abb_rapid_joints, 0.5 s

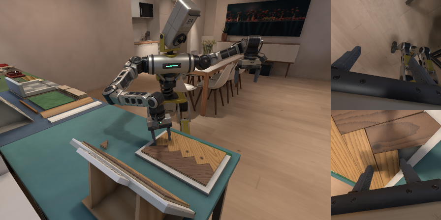R joints 66 29 -67 86 -108 93 52, 494 -114 39, 1 12 -99, 0 -99 -12, 62. L joints 21 108 -2 118 114 -100 27, 297 396 250, 0 0 -100, 0 -100 0, 110. Torso joints 379. Base. Camera 1177 -189 531, -89 12 -44, 14 99 -1
T_ROB_R: MoveAbsJ [66.1,29.0,-67.2,86.2,-107.7,93.1,51.8], vmax, fine, tool0;
T_ROB_R: g_MoveTo 61.6;
T_ROB_L: MoveAbsJ [21.3,107.5,-1.5,118.0,114.4,-99.6,26.5], vmax, fine, tool0;
T_ROB_L: g_MoveTo 110.0;
Set_torso [378.7];
Set_base [0.0,0.0,0.0];

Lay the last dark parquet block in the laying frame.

T_ROB_R: MoveAbsJ [68.3,41.6,-63.7,92.8,-102.7,98.3,45.9], vmax, fine, tool0;
T_ROB_L: MoveAbsJ [21.3,107.5,-1.6,118.0,114.4,-99.7,26.5], vmax, fine, tool0;
